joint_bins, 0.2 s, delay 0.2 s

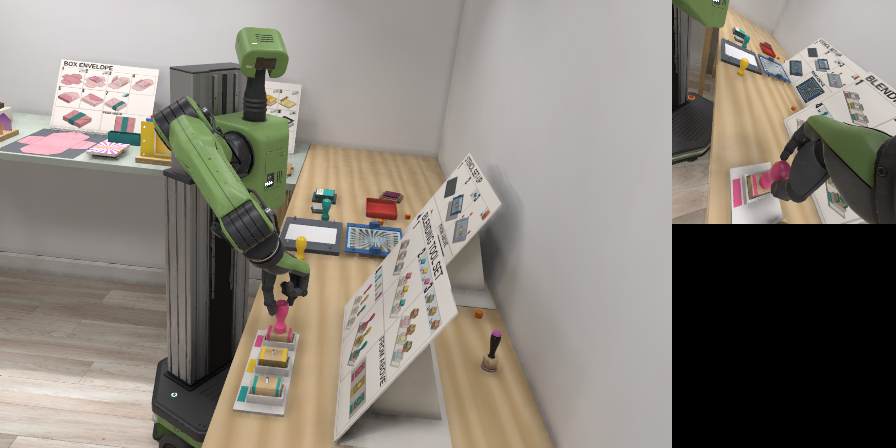R joints -40 133 71 73 68, 492 -401 97, 0 0 -100, 15 99 0, 19, tips 14 23 125, 17 71 125, 7 43 72, -10 41 64. Torso joints 515. Base. Camera 1076 -1162 675, -49 78 -39, 82 56 10

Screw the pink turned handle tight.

128 128 128 128 128 2 132 133 127 125 123 127 128 128 128 128 128 128 128 128 128 128
